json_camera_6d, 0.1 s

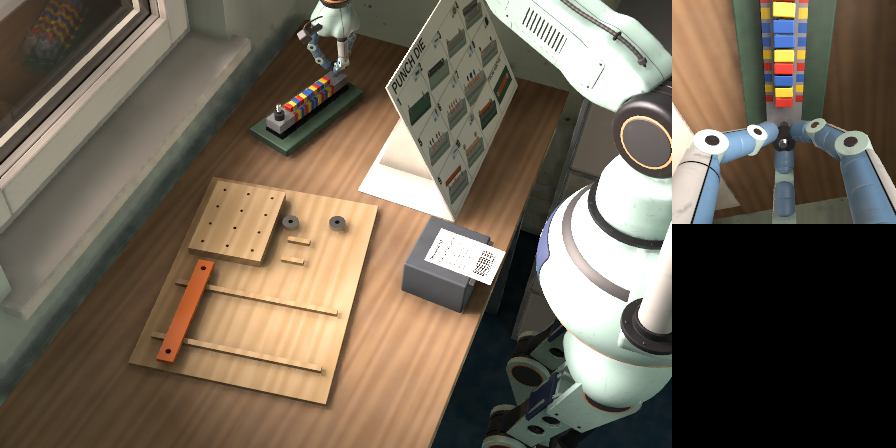R -1 -324 1693, 0 66 75, -34 -71 62, 14, tips 0 -14 145, 13 7 146, -14 8 146. Base. Camera 1149, 1 -66 -75
{"arm": {"position": [-0.001, -0.324, 1.693], "rotation": [-0.941, 0.252, -0.225, -0.338, -0.706, 0.622], "gripper": 0.014, "thumb": [0.000, -0.014, 0.145], "index": [0.013, 0.007, 0.146], "middle": [-0.014, 0.008, 0.146]}, "base": [0.000, 0.000, 0.000]}

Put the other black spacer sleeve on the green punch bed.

{"arm": {"position": [-0.001, -0.324, 1.696], "rotation": [-0.941, 0.248, -0.230, -0.338, -0.711, 0.617], "gripper": 0.000, "thumb": [0.000, -0.007, 0.141], "index": [0.002, 0.002, 0.141], "middle": [-0.001, 0.002, 0.140]}, "base": [0.000, 0.000, 0.000]}
